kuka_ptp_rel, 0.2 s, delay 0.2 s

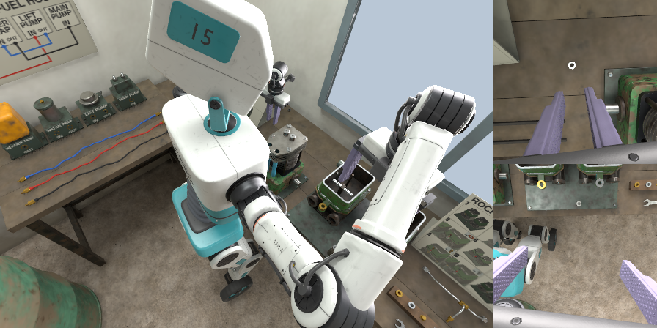R joints 18 129 23 103 -38 115 -152, 247 -365 536, 0 0 -100, 0 -100 0, 128. L joints 89 54 -91 112 -91 89 -106, 420 234 188, -1 0 -100, 27 -96 0, 28. Torso joints 372. Base. Camera -118 -462 1036, 29 51 -81, 87 -49 1

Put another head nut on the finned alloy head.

L: PTP_REL {A1 -5.17, A2 -0.90, A3 -1.74, A4 -2.55, A5 -4.49, A6 -5.16, A7 6.37}
